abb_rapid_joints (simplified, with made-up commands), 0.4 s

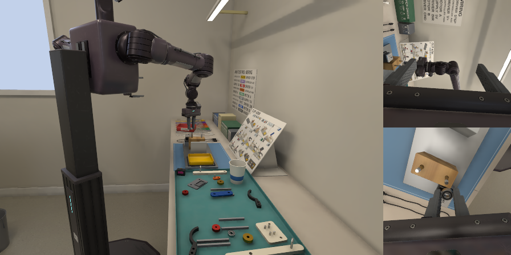R joints 79 15 -100 69 -74 -5 68, 529 -61 1011, 0 -1 -100, -97 24 0, 21. L joints 26 105 -81 120 47 34 -13, 430 306 1240, 71 -71 0, 0 0 100, 110. Torso joints 932. Base. Camera -413 -919 1349, 72 65 -26, 67 -74 2
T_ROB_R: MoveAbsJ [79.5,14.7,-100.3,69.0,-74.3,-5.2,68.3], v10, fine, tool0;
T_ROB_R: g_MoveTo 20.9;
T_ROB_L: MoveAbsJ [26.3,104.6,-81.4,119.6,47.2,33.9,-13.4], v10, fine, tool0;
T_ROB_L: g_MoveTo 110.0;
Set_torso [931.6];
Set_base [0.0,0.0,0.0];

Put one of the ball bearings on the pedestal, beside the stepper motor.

T_ROB_R: MoveAbsJ [79.3,14.3,-100.4,68.3,-73.5,-5.1,67.0], v10, fine, tool0;
T_ROB_R: g_MoveTo 14.8;
T_ROB_L: MoveAbsJ [26.3,104.6,-81.4,119.5,47.2,33.9,-13.3], v10, fine, tool0;
Set_base [0.0,0.1,0.0];
